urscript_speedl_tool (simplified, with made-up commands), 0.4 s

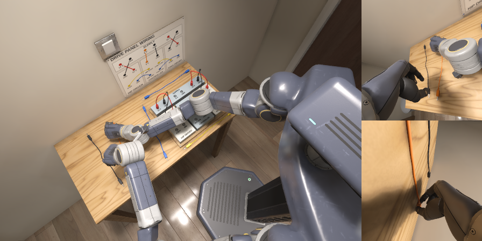R -370 946 455, -32 57 75, -92 0 -39, 0, tips 15 35 124, 16 58 126, 7 43 73, -10 40 65, -21 39 59. L -256 803 238, 3 99 -11, 88 -7 -46, 10, tips 15 -29 124, 15 -65 126, 6 -43 74, -10 -40 66, -21 -39 59. Base. Camera 957, -3 89 45, 100 3 0

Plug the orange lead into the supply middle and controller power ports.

right: speedl(in_tool([-0.016, -0.002, -0.012, 0.00, 0.04, 0.02]), a=5)
right: rq_move(255)
right: set_thumb([0.002, 0.016, -0.006])
right: set_index([0.003, -0.015, -0.007])
right: set_middle([0.000, 0.000, -0.006])
right: set_ring([0.000, 0.000, -0.007])
right: set_little([0.002, 0.001, -0.006])
left: speedl(in_tool([0.000, 0.000, 0.000, 0.00, 0.00, 0.00]), a=5)
left: rq_move(228)
left: set_thumb([0.000, 0.000, 0.000])
left: set_index([0.000, 0.000, 0.000])
left: set_middle([0.000, 0.000, 0.000])
left: set_ring([0.000, 0.000, 0.000])
left: set_little([0.000, 0.000, 0.000])
set_base([0.000, 0.000, 0.000])
